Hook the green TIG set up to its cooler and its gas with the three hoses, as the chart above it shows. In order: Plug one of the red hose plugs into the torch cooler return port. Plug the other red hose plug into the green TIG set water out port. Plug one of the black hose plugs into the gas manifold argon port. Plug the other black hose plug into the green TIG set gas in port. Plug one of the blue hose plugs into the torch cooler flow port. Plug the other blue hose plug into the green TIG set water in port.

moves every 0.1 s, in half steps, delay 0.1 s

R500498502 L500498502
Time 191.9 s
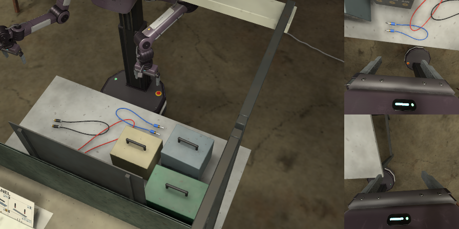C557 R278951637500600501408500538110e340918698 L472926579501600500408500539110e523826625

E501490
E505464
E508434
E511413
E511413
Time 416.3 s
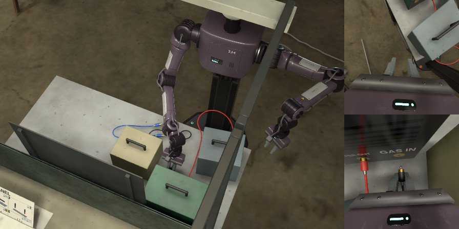C557 R502991477484592464408500540016e497932586 L619923474483598489445500584032e687857530

R498500494
R496498489
R495498487
R495498487
R495496487498500501500
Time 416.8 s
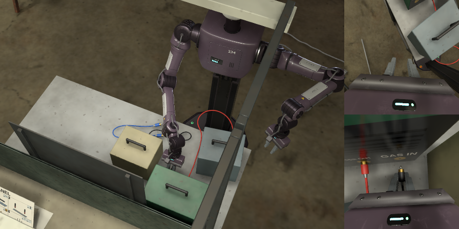C557 R501992474484592464408500540016e498931583 L619923474483598489445500584032e687857530

R494496489
R496496493
hold
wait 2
R497500503
R494500502
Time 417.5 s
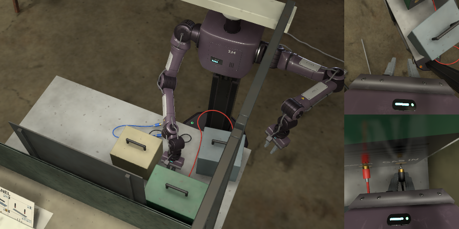C557 R501991472484592463408500540016e498930581 L619923474483598489445500584032e687857530

R494500500
R496498495
R496498493
R496498495
R496496495
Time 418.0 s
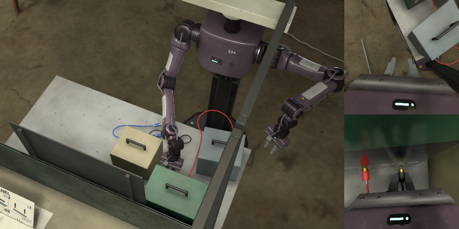C557 R499992470484592463408500540016e498929579 L619923474483598489445500584032e687857530

R499498504
R500498506
hold
hold
hold
hold
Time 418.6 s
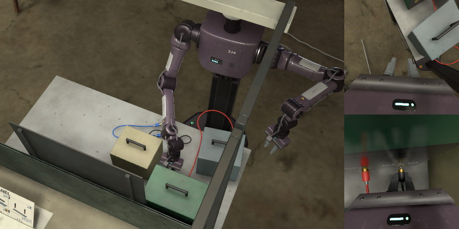C557 R499992471484592463408500540016e498929580 L619923474483598489445500584032e687857530

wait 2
R499500503
R498500501
R497500499
R494500496
R494500496
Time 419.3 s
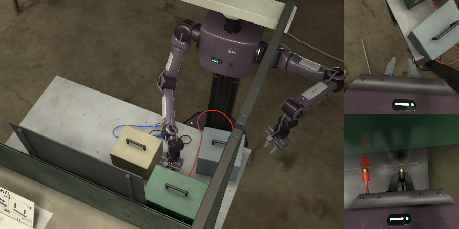C557 R499992470484592463408500540016e498929579 L619923474483598489445500584032e687857530

R494500496
R494502496
R494502496
R499500503
hold
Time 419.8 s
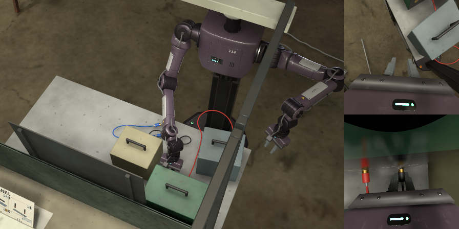C557 R499992469484592463408500540016e498928578 L619923474483598489445500584032e687857530

hold
hold
hold
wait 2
R497500499
R497500497
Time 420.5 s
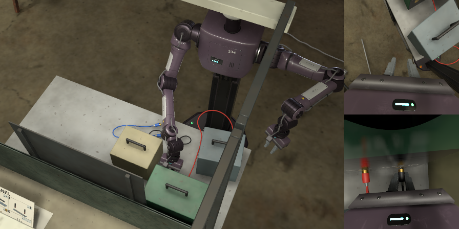C557 R499992469484592463408500540016e498929578 L619923474483598489445500584032e687857530

R494500496
R494500494
hold
R493500492
R492500490
